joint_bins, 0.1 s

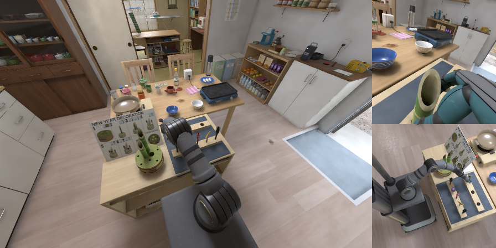R joints -12 63 -6 78 105 -32 -17, 651 -19 112, 49 10 -87, 21 -98 0, 58, tips 13 4 105, 18 74 106, 4 74 105. Torso joints 596. Base. Camera 15 130 847, 63 -25 -73, -36 -93 0

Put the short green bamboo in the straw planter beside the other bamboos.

128 128 128 128 128 128 128 183 128 128 128 128 128 128 128 128 128 128 128 128 128
